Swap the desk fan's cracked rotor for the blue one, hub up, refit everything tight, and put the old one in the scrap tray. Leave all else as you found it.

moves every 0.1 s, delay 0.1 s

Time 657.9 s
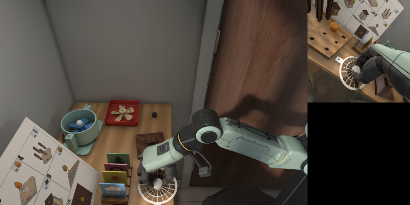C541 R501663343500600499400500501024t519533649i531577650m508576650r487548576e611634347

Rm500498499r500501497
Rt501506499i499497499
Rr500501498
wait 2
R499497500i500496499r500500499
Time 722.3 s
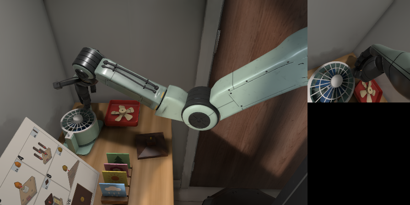C541 R433641412497600497462501593014t520540649i531573650m508573650r487551571e530606366

R500499500500516499500
R500499500500514499500t500503499i500498500m500498499
R501500500501511500500r500499501
R501499500501506500500
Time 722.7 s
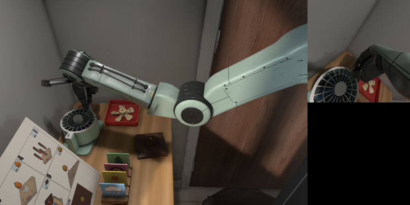C541 R432641412497600498487502599014t520539649i531573650m508573650r487551571e524601364

Rm500499500
Rr500500501
hold
Rt500503499
R500500500t500501500i500499500
Rt500499500i500501500m500501500r500500499
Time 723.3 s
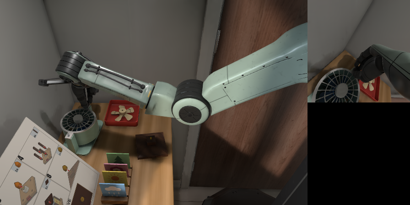C541 R432641412497600499493501600015t520539648i531573650m508573650r487550573e523599364

hold
Rt500499500i500502500m500502500
Rt500499500
Rt500497500i500503500m500503500
Rt500495500i500504500m500505500r500499503
Rt500497500r500499505
Rt500498500r500499506
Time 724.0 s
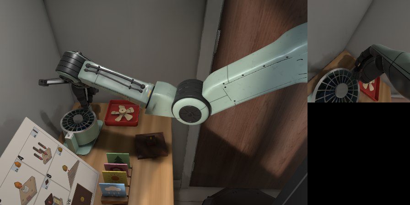C541 R432641412497600499493501600023t520535649i531577650m508577650r487549572e523599364

Rr500500504
Rr500500503
hold
hold
